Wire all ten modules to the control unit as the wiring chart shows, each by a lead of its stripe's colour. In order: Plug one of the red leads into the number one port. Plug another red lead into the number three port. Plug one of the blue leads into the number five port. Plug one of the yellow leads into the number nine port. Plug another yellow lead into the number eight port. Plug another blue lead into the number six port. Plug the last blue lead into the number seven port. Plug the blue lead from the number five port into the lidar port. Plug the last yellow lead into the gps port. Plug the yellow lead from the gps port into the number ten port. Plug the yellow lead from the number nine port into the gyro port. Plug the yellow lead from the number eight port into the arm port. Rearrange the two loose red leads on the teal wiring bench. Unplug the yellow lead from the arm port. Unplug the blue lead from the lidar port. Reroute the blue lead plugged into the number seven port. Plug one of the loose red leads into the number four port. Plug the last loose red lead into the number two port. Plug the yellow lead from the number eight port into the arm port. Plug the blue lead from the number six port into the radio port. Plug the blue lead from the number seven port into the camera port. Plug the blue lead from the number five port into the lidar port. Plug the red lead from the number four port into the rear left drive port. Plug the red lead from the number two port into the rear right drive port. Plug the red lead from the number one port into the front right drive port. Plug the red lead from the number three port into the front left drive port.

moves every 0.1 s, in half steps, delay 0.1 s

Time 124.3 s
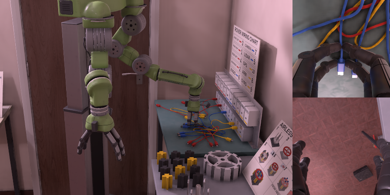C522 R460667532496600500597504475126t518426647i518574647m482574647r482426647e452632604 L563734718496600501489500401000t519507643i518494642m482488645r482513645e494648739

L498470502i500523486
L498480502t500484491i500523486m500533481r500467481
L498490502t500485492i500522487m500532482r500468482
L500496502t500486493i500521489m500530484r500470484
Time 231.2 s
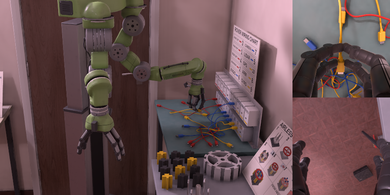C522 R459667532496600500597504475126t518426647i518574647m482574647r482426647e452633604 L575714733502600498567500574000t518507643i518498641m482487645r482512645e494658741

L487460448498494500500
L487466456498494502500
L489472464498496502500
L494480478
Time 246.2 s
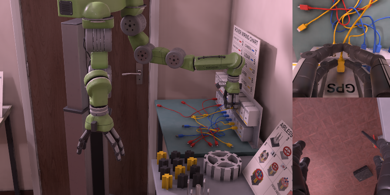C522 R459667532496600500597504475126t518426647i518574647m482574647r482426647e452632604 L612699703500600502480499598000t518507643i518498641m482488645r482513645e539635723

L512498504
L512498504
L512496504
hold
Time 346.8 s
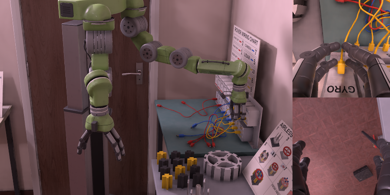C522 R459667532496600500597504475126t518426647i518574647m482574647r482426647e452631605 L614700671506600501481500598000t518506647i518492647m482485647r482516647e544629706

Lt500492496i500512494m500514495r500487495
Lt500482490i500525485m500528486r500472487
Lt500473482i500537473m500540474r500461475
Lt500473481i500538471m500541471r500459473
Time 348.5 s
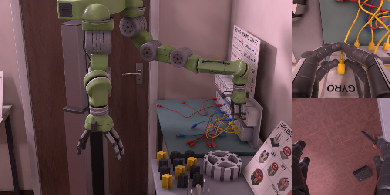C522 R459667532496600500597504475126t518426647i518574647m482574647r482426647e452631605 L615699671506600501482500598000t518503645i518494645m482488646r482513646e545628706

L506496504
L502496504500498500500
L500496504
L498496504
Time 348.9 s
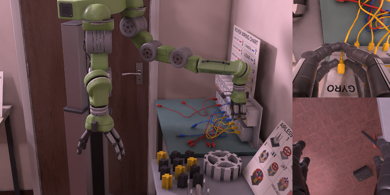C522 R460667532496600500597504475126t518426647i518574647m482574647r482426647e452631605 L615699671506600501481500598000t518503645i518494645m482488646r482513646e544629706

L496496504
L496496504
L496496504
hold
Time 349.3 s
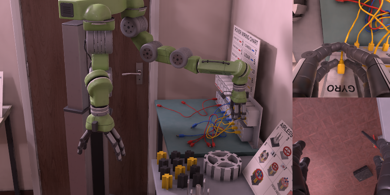C522 R460667532496600500597504475126t518426647i518574647m482574647r482426647e452631605 L615699671506600501481500598000t518503645i518494645m482488646r482513646e544629706

L496496504
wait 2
Li500537472r500461474
Lt500483489i500528482m500531482r500469483
Lt500500497i500508495m500512494r500487495
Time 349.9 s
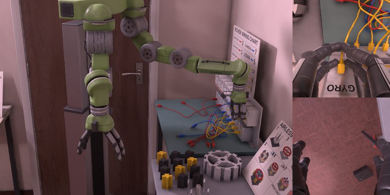C522 R460667532496600500597504475126t518426647i518574647m482574647r482426647e452631605 L615699671506600501481500598000t518503645i518494645m482488646r482513646e543629706

Lt500512501i500492501m500497500r500501500
Lt500512502i500489502m500495501r500503501
Lt500509502m500496500r500504501
hold
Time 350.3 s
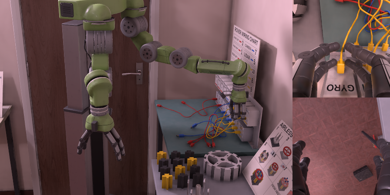C522 R459667532496600500597504475126t518426647i518574647m482574647r482426647e452631605 L614699672506600501481500598013t518516647i518486646m482483647r482516647e543629706

Lm500499500r500501500
Li500499500m500501500
Lm500501500
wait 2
L496496504
L496494504
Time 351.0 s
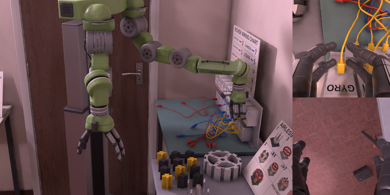C522 R459667532496600500597504475126t518426647i518574647m482574647r482426647e452631605 L614699671506600501481500598017t518517647i518484647m482483646r482517647e543629706

L496492502
L494486502
L490482502
L480478502
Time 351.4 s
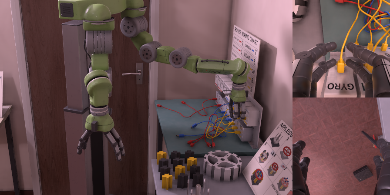C522 R459667532496600500597504475126t518426647i518574647m482574647r482426647e452631605 L613697671506600501481500598017t518517647i518484647m482483646r482517647e542629707

L468476501500504500500
L460478499498512502500
L456486499500524502500
L460498501500532502500
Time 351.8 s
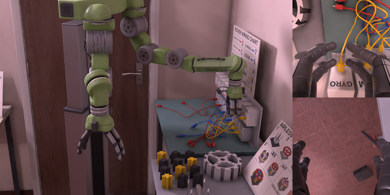C522 R459667532496600500597504475126t518426647i518574647m482574647r482426647e452631604 L607693671506600500487501599017t518517647i518484647m482483646r482517647e536631708

L466506501500534502500
L472508501500536502500
L472508501500538502500e486522502
L472508503500538502500e486522502
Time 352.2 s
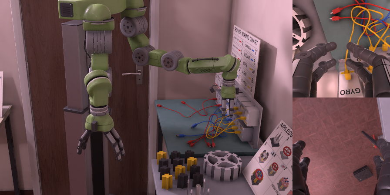C522 R459667532496600500597504475126t518426647i518574647m482574647r482426647e452631604 L601694670505600499513501599017t518517647i518484647m482483646r482517647e532636709

Re502498498 L472508503500536502500e486520502
L472506501500536500500
L472508503502536500500
L472508503500536502500
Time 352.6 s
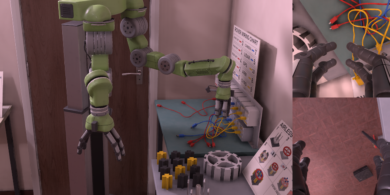C522 R459667532496600500597504475126t518426647i518574647m482574647r482426647e452631605 L596696669505600498539500592017t518517647i518484647m482483646r482517647e528640711

L472506501500536502500
L472508501500536502500
L472508501502538502500
L472506503502538500500
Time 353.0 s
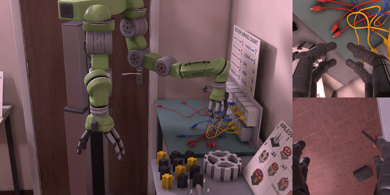C522 R459667532496600500597504475126t518426647i518574647m482574647r482426647e452631605 L591698667503600497562501578017t518517647i518484647m482483646r482517647e524643712

L472506503500536500500
L472508501500536502500
L472508501500536502500
L472508501500536500500
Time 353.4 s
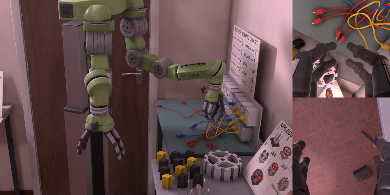C522 R459667532496600500597504475126t518426647i518574647m482574647r482426647e452631605 L587699666502600497579500561017t518517647i518484647m482483646r482517647e521646712

L472508501502536500500
L472510503502536502500
L474512504500536502500
L478514508500536500500
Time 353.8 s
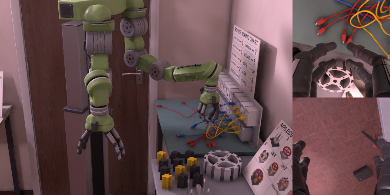C522 R459667532496600500597504475126t518426647i518574647m482574647r482426647e452631605 L581701664501600498593500538017t518517647i518484647m482483646r482517647e517648713

L480516510500538500500
L480518512500538500500
L480522514502536500500
L482520514502536500500
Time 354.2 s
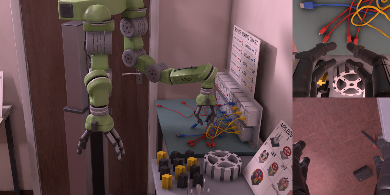C522 R459667532496600500597504475126t518426647i518574647m482574647r482426647e452631605 L576705665500600498599500511017t518517647i518484647m482483646r482517647e514652716

L484520514500536500500
L484522514500536500500
L482522516500536500500
L482522516500536500500
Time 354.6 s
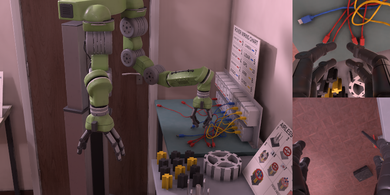C522 R459667532496600500597504475126t518426647i518574647m482574647r482426647e452631605 L572710666499600499598500481017t518517647i518484647m482483646r482517647e510658719

L484522516500536500500
L484520514500538500500
L482522514500538500500
L482524514500536500500
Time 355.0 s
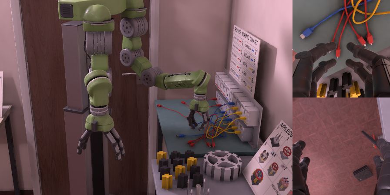C522 R459667532496600500597504475126t518426647i518574647m482574647r482426647e452631605 L567715668499600499589500454017t518517647i518484647m482483646r482517647e506662722

L482526514500534500500
L484530514500530498500
L488534512500524498500
L494532506500514500500
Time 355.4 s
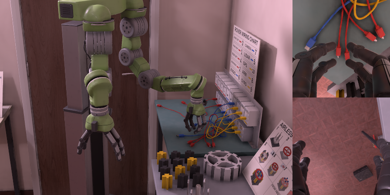C522 R459667532496600500597504475126t518426647i518574647m482574647r482426647e452631604 L564720670499600499577500436017t518517647i518484647m482483646r482517647e504665724

L498526504
L500520502
L498516502
L498512502
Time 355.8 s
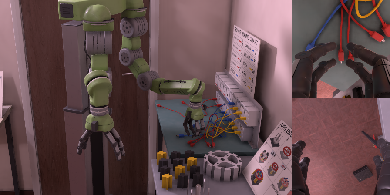C522 R459667532496600500597504475126t518426647i518574647m482574647r482426647e452631604 L563727671499600500573500432017t518517647i518484647m482483646r482517647e503667725

L498510502
L498506504
L498504504
hold
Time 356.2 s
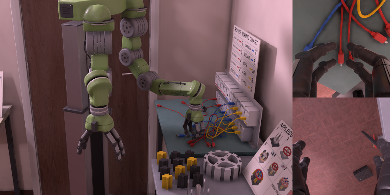C522 R459667532496600500597504475126t518426647i518574647m482574647r482426647e452631605 L563729671499600500573500432017t518517647i518484647m482483646r482517647e502668725

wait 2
L500500502
L500502502
L500504504
L500508506500498500500
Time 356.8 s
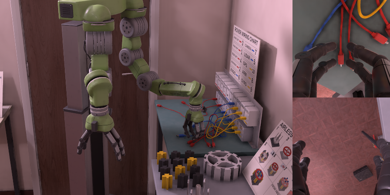C522 R459667532496600500597504475126t518426647i518574647m482574647r482426647e452631604 L563729671499600499573500432017t518517647i518484647m482483646r482517647e502668725

L500510506
L500512506500498500500
L500514504
L500512502
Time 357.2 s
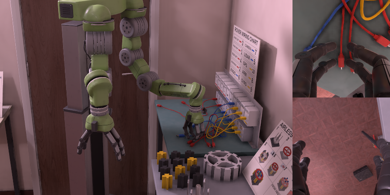C522 R459667532496600500597504475126t518426647i518574647m482574647r482426647e452631604 L563732672499600500574501433017t518517647i518484647m482483646r482517647e502668725

L500510500
L500508500
L500508500
hold
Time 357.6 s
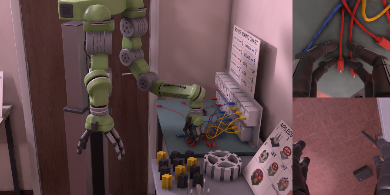C522 R459667532496600500597504475126t518426647i518574647m482574647r482426647e452631604 L563734671499600500574500433017t518517647i518484647m482483646r482516646e503669725

L500504502
hold
Lr500502501
L498504504t500502501
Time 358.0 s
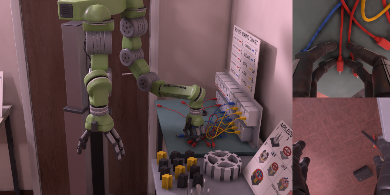C522 R459667532496600500597504475126t518426647i518574647m482574647r482426647e452631604 L564734671499600499574500433015t518515646i518484647m482483646r482516646e503669725

hold
Lt500503501
Lt500500501i500503500m500502500r500498500
L496504504500498500500t500497501i500505500m500505500r500495500
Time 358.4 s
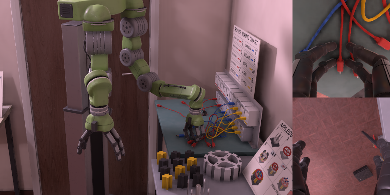C522 R459667532496600500597504475126t518426647i518574647m482574647r482426647e452631604 L564734671500600499574500433015t518515646i518484647m482483646r482516647e503669725

Li500505500
Lt500495500i500505500m500505500r500495500
Lt500495499i500506498m500506498r500494498
Lt500486494i500519491m500521491r500480491
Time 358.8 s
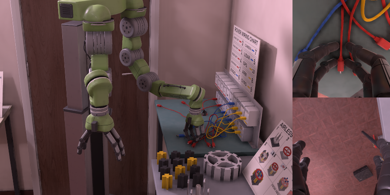C522 R459667532496600500597504475126t518426647i518574647m482574647r482426647e452631604 L564734671500600499575499433008t518513647i518489647m482486647r482513647e502669725

Lt500476487i500531481m500534480r500466480
Lt500477486i500530480m500537477r500463477
L496502504t500480488i500526483m500535479r500465478
Lt500481490i500524485m500533481r500466480
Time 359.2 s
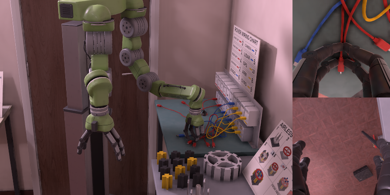C522 R459667532496600500597504475126t518426647i518574647m482574647r482426647e452631605 L564734671500600499575500433000t518507644i518498643m482488646r482512646e502669725

hold
L498498504t500482490
L498494504i500523485m500532481r500467481
L498486504i500522486m500532482r500468482
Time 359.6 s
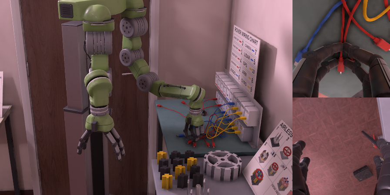C522 R459667532496600500597504475126t518426647i518574647m482574647r482426647e452631604 L563734671499600499575500433000t518507645i518497643m482488646r482512646e502669725

L500480502t500483491i500522487m500531483
L500480502r500469483
L498482502i500521487m500530483
L498488502t500484491
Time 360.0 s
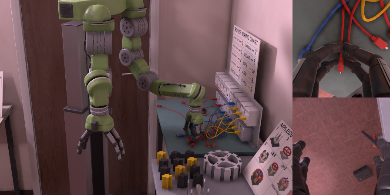C522 R459667532496600500597504475126t518426647i518574647m482574647r482426647e452631604 L563731671500600499575500433000t518507645i518497643m482488646r482512646e502668725

Li500521488m500530484r500470484
Lt500484492i500520488m500529484
hold
Lt500485492r500471484
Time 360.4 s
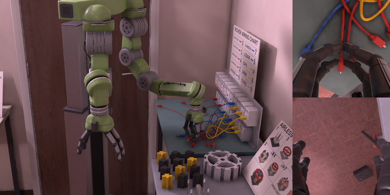C522 R459667532496600500597504475126t518426647i518574647m482574647r482426647e452631604 L563730671500600499575500434000t518507645i518497643m482488646r482512646e502668725

L496498500i500519489m500528485
L490496498t500486492r500472485
L484494492500500502500i500518490m500527486r500473486
L478492488498500502500t500486493
